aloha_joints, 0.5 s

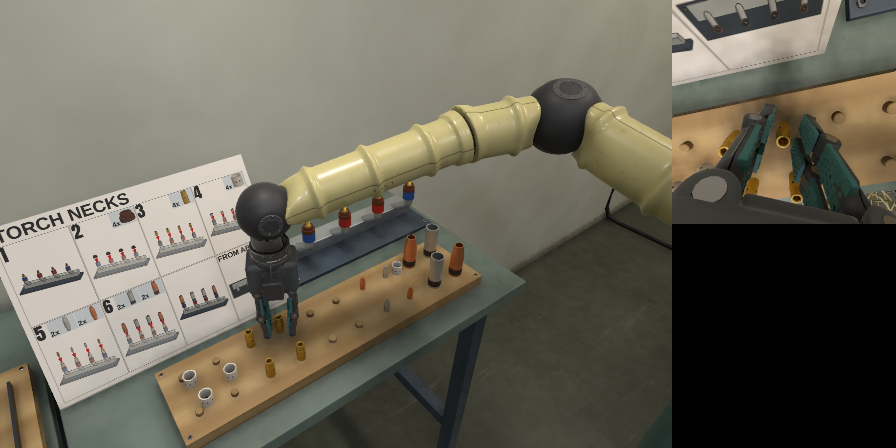R joints 103 -7 78 83 105 78 -78, 632 344 26, 0 0 -100, -27 -96 0, 30. Torso joints 560. Camera 55 452 643, 76 -29 -58, -37 -93 -2
[1.792, -0.118, 1.353, 1.450, 1.827, 1.360, -1.355, 0.27, 0.560]

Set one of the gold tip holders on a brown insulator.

[1.791, -0.119, 1.352, 1.448, 1.827, 1.360, -1.356, 0.00, 0.560]
